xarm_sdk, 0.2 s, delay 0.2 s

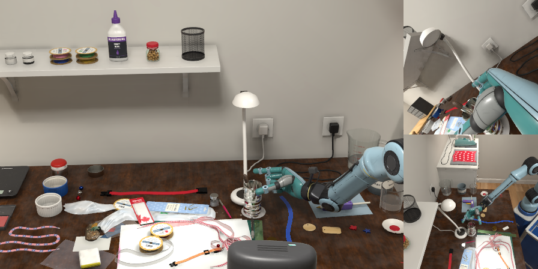R 418 675 127, -65 74 -14, 75 66 0, 82, tips 18 -13 147, 18 122 149, 7 52 88, -12 48 77, -25 47 70. Camera -921 -327 1130, 65 61 -44, 68 -73 -1
arm.set_servo_cartesian([418.0, 674.7, 127.0, -179.1, -82.2, 130.3])
arm.set_gripper_position(607)
arm.move_thumb(17.8, -12.7, 146.9)
arm.move_index(18.2, 121.8, 148.6)
arm.move_middle(7.4, 51.6, 88.4)
arm.move_ring(-11.6, 47.9, 76.9)
arm.move_little(-25.2, 46.7, 70.4)

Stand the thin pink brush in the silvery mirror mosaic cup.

arm.set_servo_cartesian([421.5, 669.5, 149.5, -176.7, -81.1, 127.0])
arm.set_gripper_position(493)
arm.move_thumb(17.9, -0.7, 148.1)
arm.move_index(18.2, 114.0, 149.8)
arm.move_middle(7.6, 51.6, 88.4)
arm.move_ring(-11.6, 48.0, 78.5)
arm.move_little(-24.8, 46.7, 71.4)
